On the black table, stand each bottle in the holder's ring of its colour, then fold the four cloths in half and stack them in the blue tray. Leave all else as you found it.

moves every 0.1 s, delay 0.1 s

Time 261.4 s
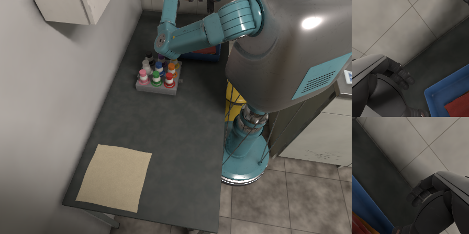C557 R547674530503600500495500600052t515514624i521580625m504580625e619622515 L500674527497600500505500400052t515486624i521420625m504420625e496647435

R497487541500491500500 L498488525500491500500
R497489536500492500500 L498489522500492500500
R499492527500494500500 L498492516501494501500
R499495517501496501500 L499494511501496501500
R499497508501498501500 L500497505
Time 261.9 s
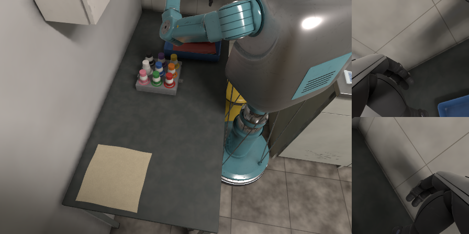C557 R546668549504600500480501598052t515514624i521580625m504580625e623617519 L499668539497600499520500402052t515486624i521420625m504420625e501642447

L500499502500499500500
L500500500
R500500500
hold
B499501503
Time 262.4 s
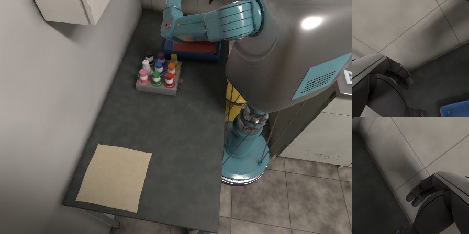C557 R545667551503600501478500598052t515514624i521580625m504580625e623616519 L499667541497600499522500403052t515486624i521420625m504420625e501641448

B496503512
B491506525
B487509539
B483512550
L499500499 B480514560
